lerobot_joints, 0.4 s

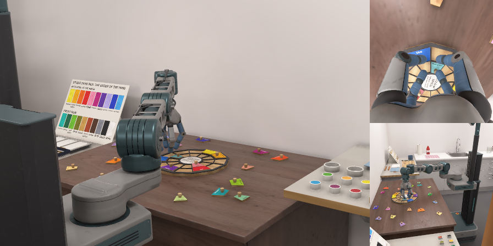R joints -1 -31 76 13 -18 89 82, 683 318 912, 3 2 -100, 85 -53 1, 38, tips 0 -29 157, 28 0 157, 0 29 158, -28 0 158. Torso joints 591. Base. Camera -790 -1042 1508, 73 63 -25, 64 -76 -5
{"j1.pos": -1.1, "j2.pos": -30.9, "j3.pos": 75.8, "j4.pos": 13.2, "j5.pos": -18.4, "j6.pos": 88.9, "j7.pos": 82.2, "grip.pos": 24, "thumb_x.pos": 0.0, "thumb_y.pos": -28.6, "thumb_z.pos": 157.5, "index_x.pos": 28.4, "index_y.pos": 0.0, "index_z.pos": 157.5, "middle_x.pos": 0.0, "middle_y.pos": 28.5, "middle_z.pos": 157.5, "ring_x.pos": -28.5, "ring_y.pos": 0.0, "ring_z.pos": 157.8, "t1.pos": 591.1, "forward.pos": 0.0, "left.pos": 0.0, "turn_left.pos": 0.0}

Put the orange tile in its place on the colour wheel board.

{"j1.pos": -11.5, "j2.pos": -28.0, "j3.pos": 74.9, "j4.pos": 14.4, "j5.pos": -28.8, "j6.pos": 89.7, "j7.pos": 61.1, "grip.pos": 31, "thumb_x.pos": 0.0, "thumb_y.pos": -34.4, "thumb_z.pos": 157.4, "index_x.pos": 34.4, "index_y.pos": 0.0, "index_z.pos": 157.4, "middle_x.pos": 0.0, "middle_y.pos": 34.2, "middle_z.pos": 157.5, "ring_x.pos": -34.2, "ring_y.pos": 0.0, "ring_z.pos": 157.7, "t1.pos": 591.1, "forward.pos": 0.1, "left.pos": 0.0, "turn_left.pos": 0.0}
